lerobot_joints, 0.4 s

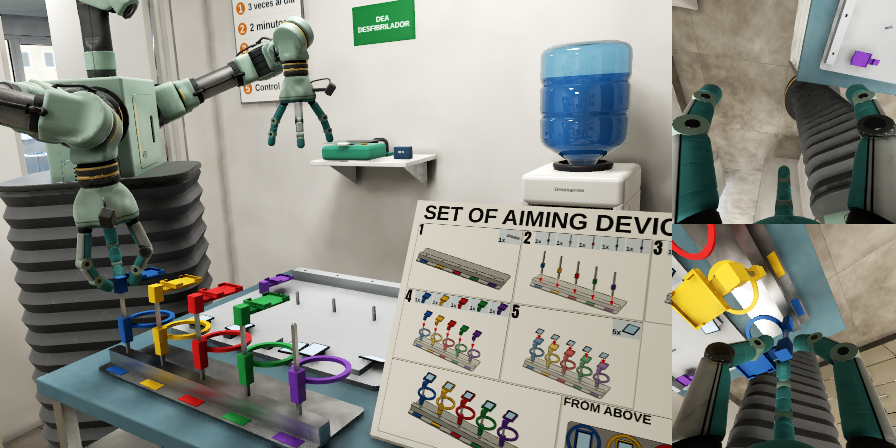R joints 64 124 -79 140 -110 81 4, 156 -476 151, 4 5 -100, -98 18 -3, 28, tips 0 -22 146, 19 10 146, -20 11 146. L joints 110 23 -89 101 -109 116 -49, 449 64 307, 0 0 -100, 0 -100 0, 142, tips 0 82 147, 71 -41 147, -71 -41 147. Torso joints 426. Base. Camera 455 -1375 407, 4 98 -21, 100 -6 -6
{"right_j1.pos": 63.7, "right_j2.pos": 123.7, "right_j3.pos": -79.1, "right_j4.pos": 139.9, "right_j5.pos": -110.3, "right_j6.pos": 81.4, "right_j7.pos": 4.0, "right_grip.pos": 20, "right_thumb_x.pos": 0.0, "right_thumb_y.pos": -22.0, "right_thumb_z.pos": 146.1, "right_index_x.pos": 19.0, "right_index_y.pos": 10.1, "right_index_z.pos": 146.0, "right_middle_x.pos": -19.6, "right_middle_y.pos": 10.5, "right_middle_z.pos": 146.4, "left_j1.pos": 110.3, "left_j2.pos": 23.0, "left_j3.pos": -89.4, "left_j4.pos": 101.3, "left_j5.pos": -108.7, "left_j6.pos": 116.1, "left_j7.pos": -49.4, "left_grip.pos": 100, "left_thumb_x.pos": 0.0, "left_thumb_y.pos": 82.0, "left_thumb_z.pos": 146.6, "left_index_x.pos": 71.1, "left_index_y.pos": -41.0, "left_index_z.pos": 146.5, "left_middle_x.pos": -71.1, "left_middle_y.pos": -41.0, "left_middle_z.pos": 146.5, "t1.pos": 426.1, "forward.pos": 0.0, "left.pos": 0.0, "turn_left.pos": 0.0}

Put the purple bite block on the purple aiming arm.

{"right_j1.pos": 62.9, "right_j2.pos": 123.6, "right_j3.pos": -73.3, "right_j4.pos": 140.1, "right_j5.pos": -107.8, "right_j6.pos": 85.2, "right_j7.pos": 3.3, "right_grip.pos": 21, "right_thumb_x.pos": 0.0, "right_thumb_y.pos": -22.6, "right_thumb_z.pos": 146.1, "right_index_x.pos": 19.9, "right_index_y.pos": 10.9, "right_index_z.pos": 146.8, "right_middle_x.pos": -19.8, "right_middle_y.pos": 10.8, "right_middle_z.pos": 146.4, "left_j1.pos": 110.3, "left_j2.pos": 23.0, "left_j3.pos": -89.4, "left_j4.pos": 101.4, "left_j5.pos": -108.7, "left_j6.pos": 116.1, "left_j7.pos": -49.4, "left_grip.pos": 100, "left_thumb_x.pos": 0.0, "left_thumb_y.pos": 82.0, "left_thumb_z.pos": 146.6, "left_index_x.pos": 71.1, "left_index_y.pos": -41.1, "left_index_z.pos": 146.5, "left_middle_x.pos": -71.1, "left_middle_y.pos": -41.0, "left_middle_z.pos": 146.5, "t1.pos": 426.1, "forward.pos": 0.0, "left.pos": 0.0, "turn_left.pos": 0.0}
